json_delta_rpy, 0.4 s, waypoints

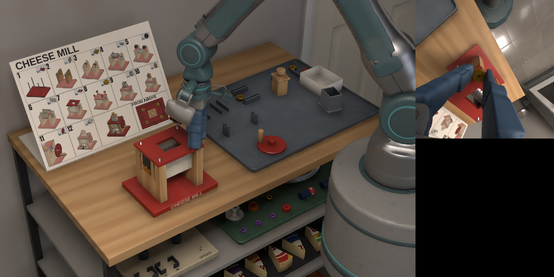R 386 329 154, -7 7 -99, -66 75 10, 24. Base. Camera -759 1073 1165, 67 -46 -59, -56 -83 1

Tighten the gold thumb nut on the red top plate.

{"arm": {"position": {"x": 2.1, "y": 1.8, "z": -0.3}, "rotation": {"roll": -0.1, "pitch": 0.1, "yaw": -10.3}, "grip": 0.00}, "base": {"forward": 0.0, "left": -0.3, "turn_left": 0.0}}
